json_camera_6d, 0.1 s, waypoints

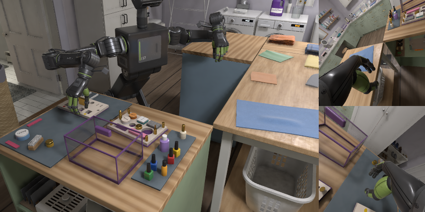R -346 12 1153, -1 87 50, -51 42 -75, 41, tips 15 19 124, 24 75 125, 6 74 126, -10 40 66, -21 39 60. L 321 -270 1460, -1 87 49, -18 -49 85, 32, tips 15 -23 124, 24 -70 125, 7 -70 125, -10 -41 66, -21 -39 60. Base. Camera 698, 1 -87 -50
{"right": {"position": [-0.346, 0.012, 1.153], "rotation": [0.862, 0.261, -0.434, -0.506, 0.425, -0.751], "gripper": 0.041, "thumb": [0.015, 0.019, 0.124], "index": [0.024, 0.075, 0.125], "middle": [0.006, 0.074, 0.126], "ring": [-0.010, 0.040, 0.066], "little": [-0.021, 0.039, 0.060]}, "left": {"position": [0.321, -0.270, 1.460], "rotation": [-0.984, 0.084, -0.159, -0.180, -0.487, 0.854], "gripper": 0.032, "thumb": [0.015, -0.023, 0.124], "index": [0.024, -0.070, 0.125], "middle": [0.007, -0.070, 0.125], "ring": [-0.010, -0.041, 0.066], "little": [-0.021, -0.039, 0.060]}, "base": [0.000, 0.000, 0.000]}

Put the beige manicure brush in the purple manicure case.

{"right": {"position": [-0.370, 0.017, 1.144], "rotation": [0.778, 0.321, -0.540, -0.628, 0.382, -0.678], "gripper": 0.041, "thumb": [0.015, 0.018, 0.124], "index": [0.024, 0.073, 0.125], "middle": [0.006, 0.075, 0.126], "ring": [-0.010, 0.040, 0.065], "little": [-0.021, 0.039, 0.059]}, "left": {"position": [0.321, -0.270, 1.459], "rotation": [-0.983, 0.081, -0.167, -0.185, -0.490, 0.852], "gripper": 0.032, "thumb": [0.015, -0.023, 0.124], "index": [0.024, -0.069, 0.125], "middle": [0.007, -0.070, 0.125], "ring": [-0.010, -0.041, 0.066], "little": [-0.021, -0.039, 0.060]}, "base": [0.000, 0.000, 0.000]}
